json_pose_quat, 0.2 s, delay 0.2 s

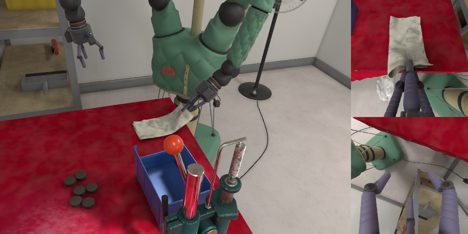R 471 -272 891, -10 18 -98, 99 10 -9, 87. L 445 159 772, 53 -50 -68, -39 -86 33, 6. Camera 1326 480 1442, -74 -30 -60, -42 90 7
{"right": {"position": [0.471, -0.272, 0.891], "rotation": [0.098, -0.671, -0.734, -0.031], "gripper": 0.087}, "left": {"position": [0.445, 0.159, 0.772], "rotation": [0.230, 0.908, -0.130, 0.326], "gripper": 0.006}}

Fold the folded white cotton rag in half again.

{"left": {"position": [0.468, 0.139, 0.807], "rotation": [0.101, 0.969, -0.123, 0.187]}}
